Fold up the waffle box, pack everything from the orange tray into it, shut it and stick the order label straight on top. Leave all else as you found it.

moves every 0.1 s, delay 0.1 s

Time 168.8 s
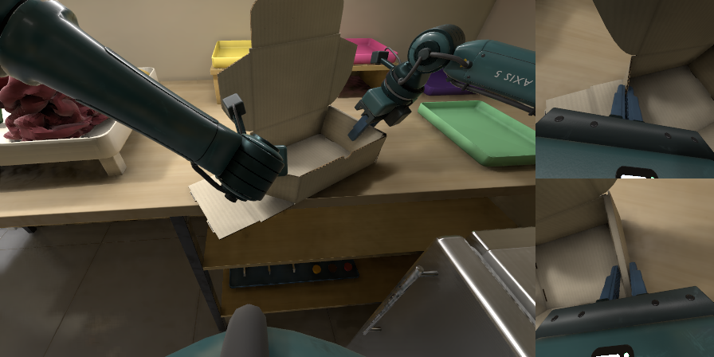C542 R551576370474591532585506553018e610534293 L491575347494556582600500507002e437497294 E496542

R495502497501500496500
R496505498502501496500
R498508499502500496500
R499510499502500496500
R499511499502500497500
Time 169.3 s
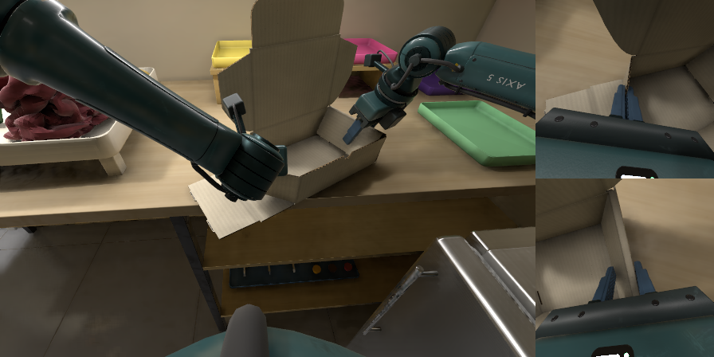C542 R550577369480592534585499553034e610533293 L491575347494557582600500507002e437497294 E496542

R499510500501500498492
R500508500499500500500
R500505501498500502490
R501504501498500503500
R502503502498500503490
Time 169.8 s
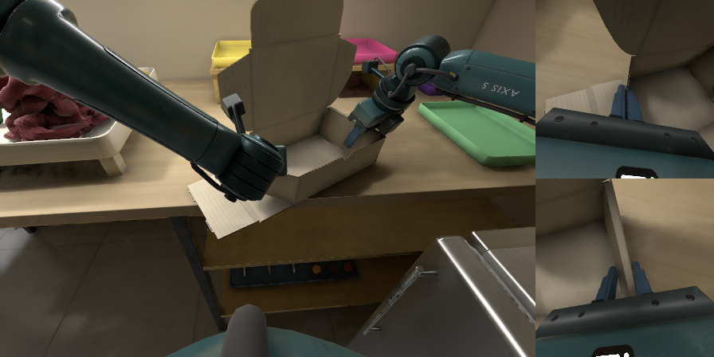C542 R550580369480592534585498553026e610534293 L491575347494556582600500508002e437497294 E496542

R503503503498501503500
R503502503498501502490
R503502503499501501500
R504502503500501501500
hold
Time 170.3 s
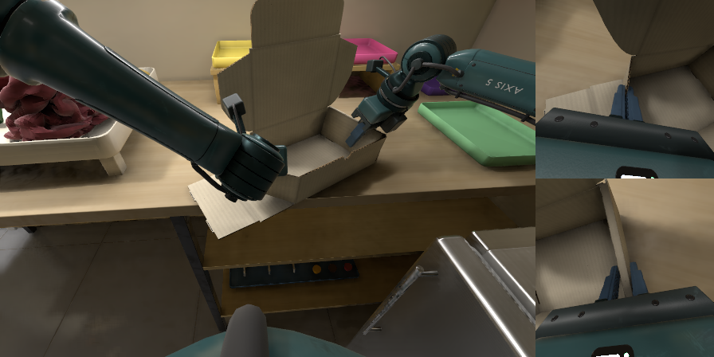C542 R551580369475592531585505553020e610535293 L491575347494556582600500508002e437497294 E496542

R503502502500501500492
hold
hold
R503501502500500499490
R503501502501500498500
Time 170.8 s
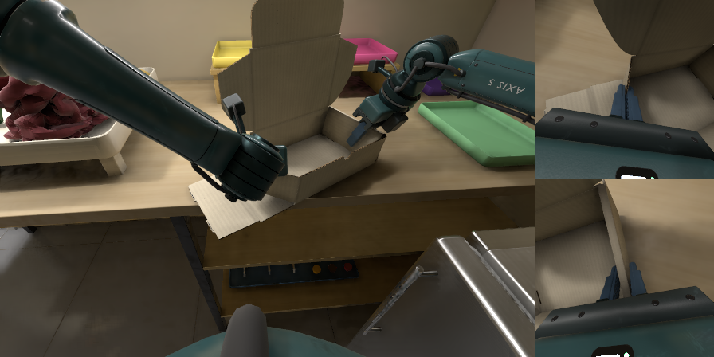C542 R551580370474592530585506553017e610535293 L491575347494556582600500507002e437497294 E496542

R502501502502501497492
R501502501502501496493
R501502501502500496493
R501502501501500497493
hold
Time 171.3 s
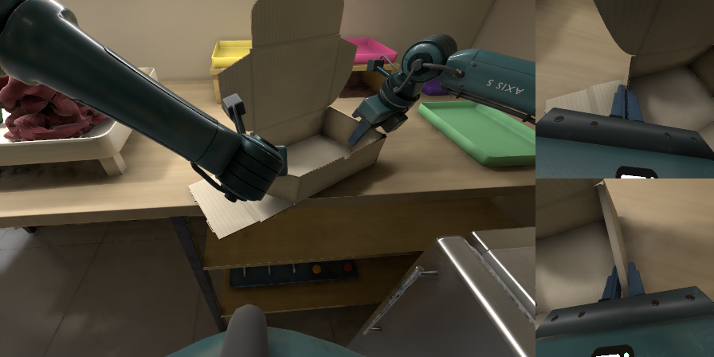C542 R552580370478592533585502553013e610535293 L491575347494556582600500507002e437497294 E496542

hold
R500502501500501498495
R500502500500501499495
R500502500500501499495
R499502500500501499495
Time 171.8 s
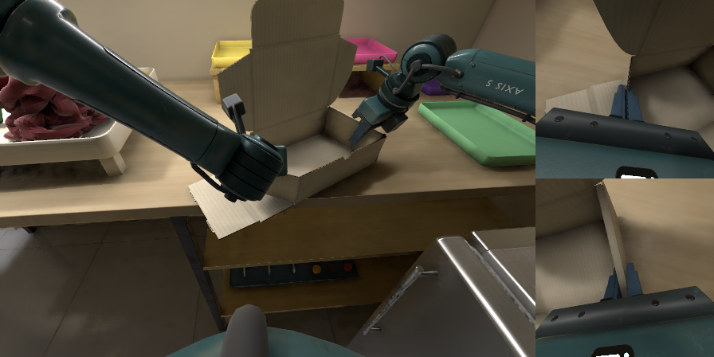C542 R552580370478592533585500553009e610535293 L491575347494556582600500507002e437497294 E496542

hold
hold
R499503500499501500505
R499504500
R499506500
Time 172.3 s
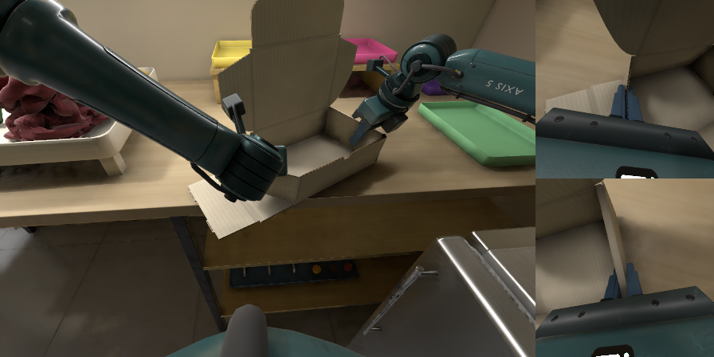C542 R552580370479592534585500553009e610535293 L491575347494556582600500507002e437497294 E496542

R499508500
R499510500
R499512500
R499512500
R499513500
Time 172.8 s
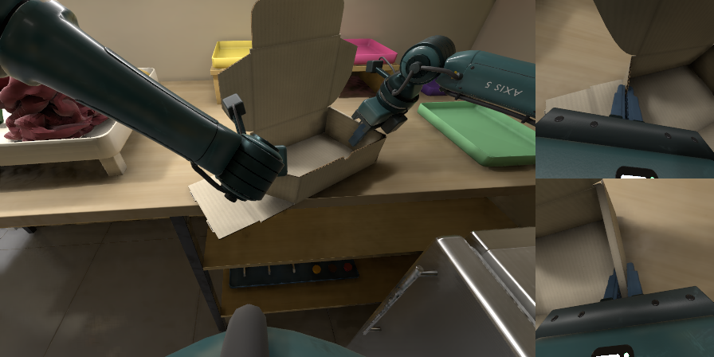C542 R552580370479592534585500553010e610535293 L491575348494556582600500507002e437497294 E496542

hold
hold
hold
R499508500499501500514
R499504500499501500506
R498498503
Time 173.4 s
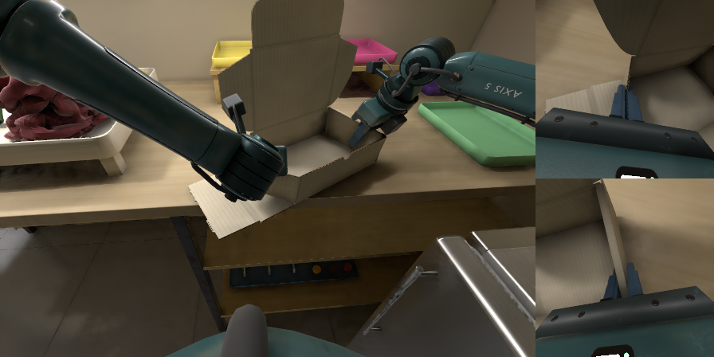C542 R552582370479592533585500553018e610535293 L491575347494556582600500507002e436497294 E496542

R498493504502500501500
R495496508504500503500
R493499512505500504500
R491501514506500504500
R491500514506500503500
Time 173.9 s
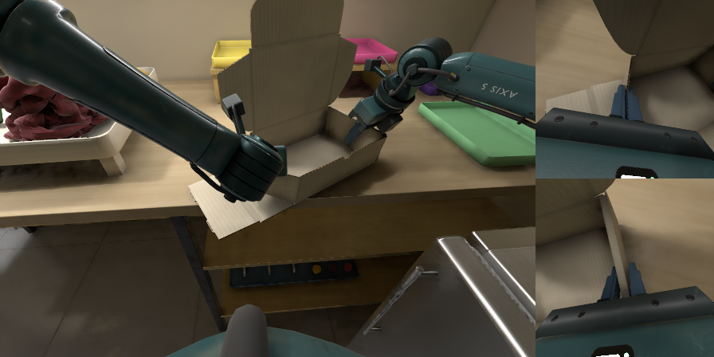C542 R549580374475589539585500553016e609536294 L491575347494556582600500507002e437497294 E496542

R495500509
R498501503501500501500
hold
hold
R500500500
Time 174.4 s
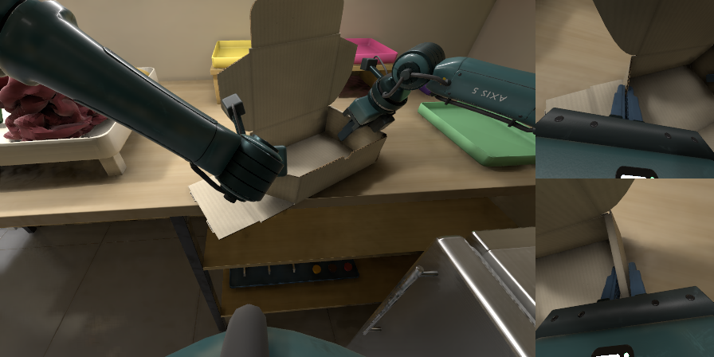C542 R548580377473586543585500553016e609537295 L491575347494556582600500507002e437497294 E496542

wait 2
R500503500
R500505500
R500506501
R500505501
R500505500
